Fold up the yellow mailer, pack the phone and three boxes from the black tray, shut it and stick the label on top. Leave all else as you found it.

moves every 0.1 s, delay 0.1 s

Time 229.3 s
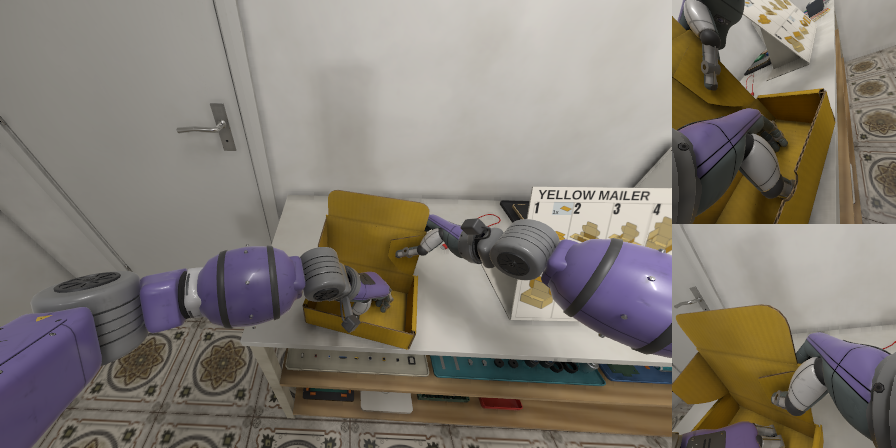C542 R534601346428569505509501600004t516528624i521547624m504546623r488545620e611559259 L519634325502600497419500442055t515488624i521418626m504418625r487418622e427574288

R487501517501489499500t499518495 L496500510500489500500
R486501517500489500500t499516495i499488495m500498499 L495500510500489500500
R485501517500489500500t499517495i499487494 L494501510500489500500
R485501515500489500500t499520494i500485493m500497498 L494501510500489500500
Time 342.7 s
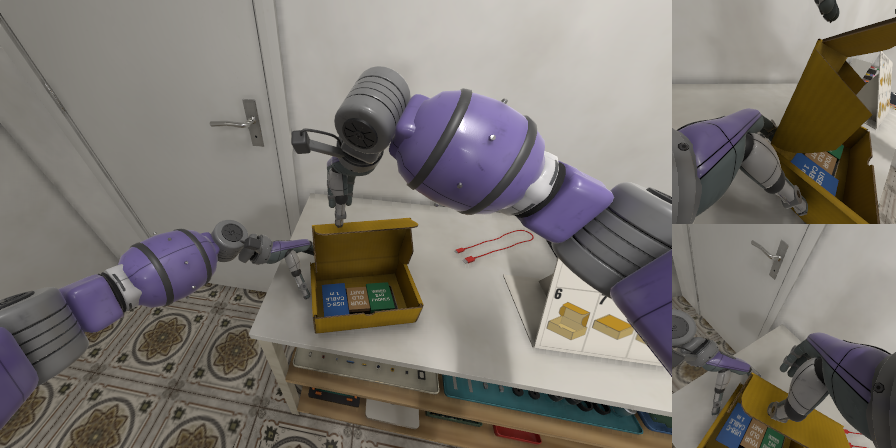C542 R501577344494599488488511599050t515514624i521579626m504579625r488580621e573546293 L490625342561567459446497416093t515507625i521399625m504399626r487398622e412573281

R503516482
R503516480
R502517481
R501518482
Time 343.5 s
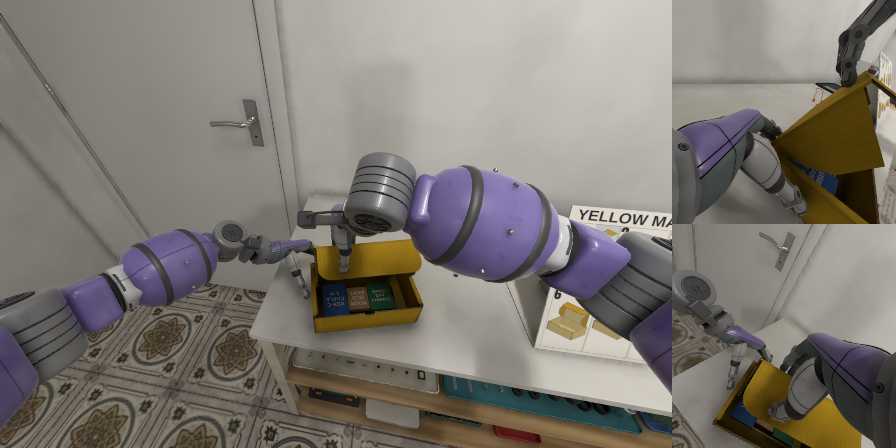C542 R503593329493600500488499599051t515513625i521579626m504579625r488580621e582558286 L490625342561567459446497416093t515507625i521399625m504399626r487398622e412573281

R502524491516500502500
R502526493515500502500t500502499i500499500r500498500
R501525495512500501500t500508499i500496500m500498500r500494500
R501518497507500501500
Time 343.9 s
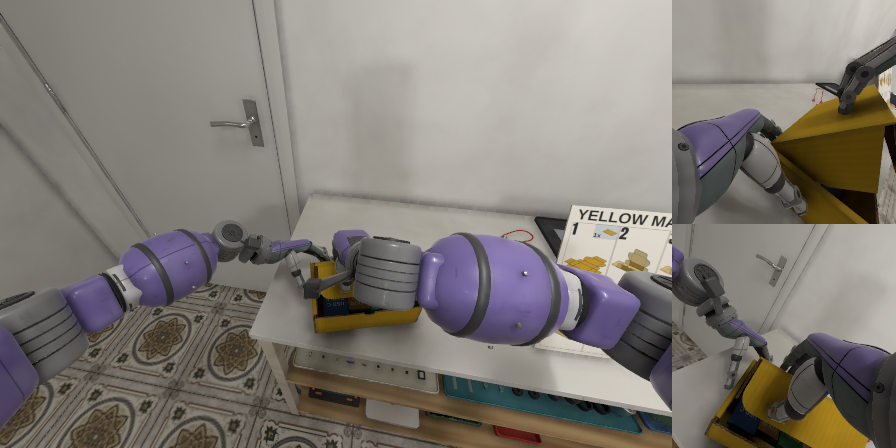C542 R503603327490597521488478597052t515512625i521579626m504579625r488578621e586566280 L490625342561567459446497416093t515507625i521399625m504399626r487398622e412573281

Rt500509499r500499500
Ri500497500m500498500
Rt500509499
Li499500501
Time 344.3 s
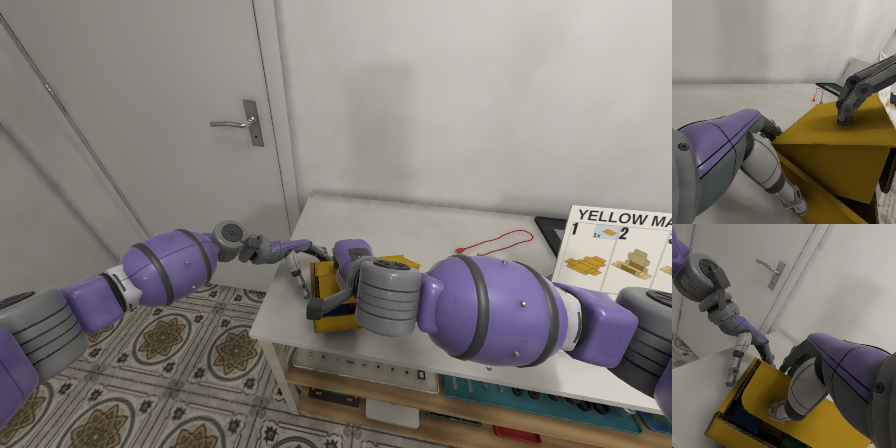C542 R503604326489597523488475596048t515514624i521577626m504578625r488577621e586568279 L490625342561567459446497416093t515507625i521399625m504399626r487398622e412573281

Rt500506500
R500504501501500500500t500504500i500499500m500499500
R501511499507501500500t500503500
R501517497512501501500t500503500i500500499
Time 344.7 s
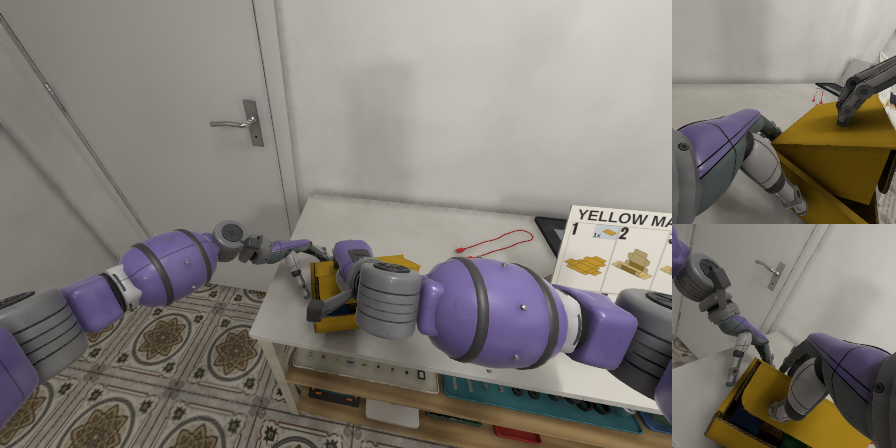C542 R503606326489595528489471595049t515514625i521577626m504578625r488577621e586570277 L490625342561567459446497416094t515507625i520399626m504399626r487398622e412573281

R501518496512500501500t500503500e503515487 Li501500500
R501516495510500501500t500503500i500501500e502511490 Li501501500
R501512496
R500508498499500500500m500499500
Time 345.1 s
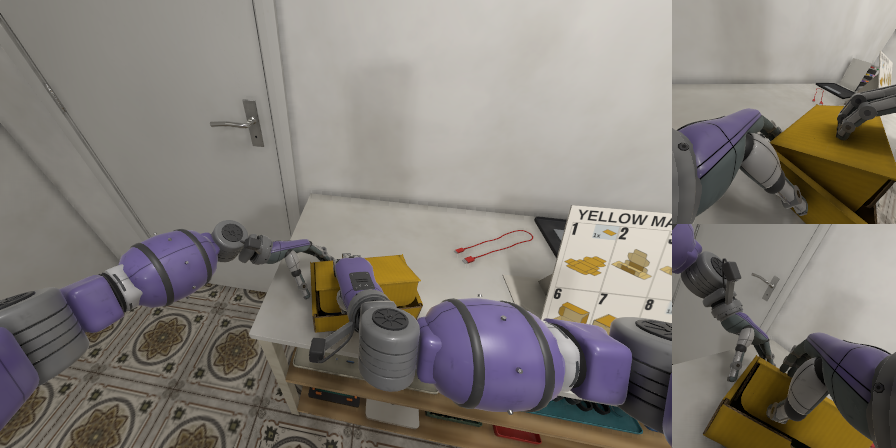C542 R503611324488590541489458590052t515512625i521578625m504579625r488577621e587575273 L490625342561567459446497416094t515507625i521398625m504399626r487398622e412573281

R500506500493500499500t500507499i500498500
R500504501489500498500t500511499i500496500m500497500r500499500
R500504502486500498500 Li500502501
R500504502484500498500
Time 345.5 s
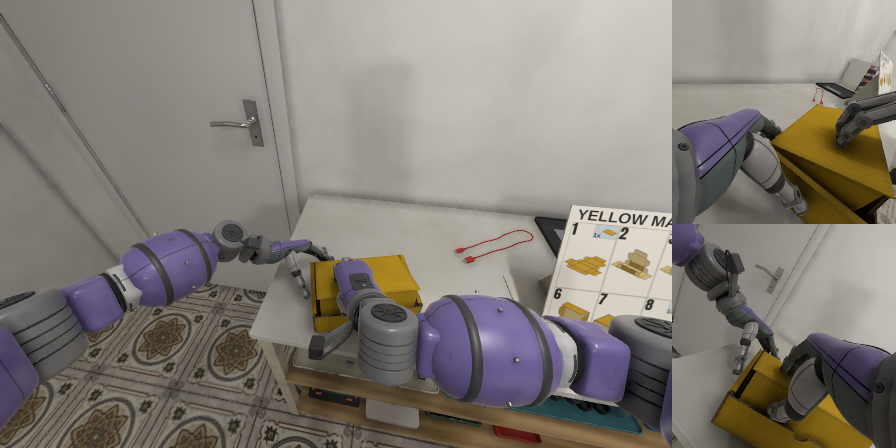C542 R503613323490595528489471595046t515515624i521575625m504578625r488576621e587573275 L490625342561567459446497416094t515507625i521398625m504399626r487398622e412573281

R500503502483500498500t500506500
R500503503482500498500i500499500m500497500e495487512
R500504503481500498500t500503500 Li501502500
R500503503482500498500t500502499 Li501502500
